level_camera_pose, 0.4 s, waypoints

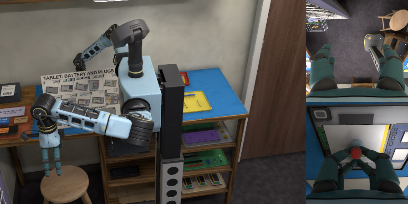R -425 1347 1971, -2 100 1, 99 2 17, 4, tips 19 -11 130, 19 9 130, -19 4 131, -19 -6 131. L -336 938 959, 0 100 0, -16 0 99, 112, tips 19 66 131, 19 -66 131, -19 -66 131, -19 66 131. Base. Camera 2227, 0 59 81, 100 -1 0
R394837743498600501599502517004t500500500i500500500m500500500r500500500 L416734490500600500484500599112t500500500i500500500m500500500r500500500 B500500500

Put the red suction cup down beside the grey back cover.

R394837743489599499598511517000t500521489i500466475m500464471r500536472
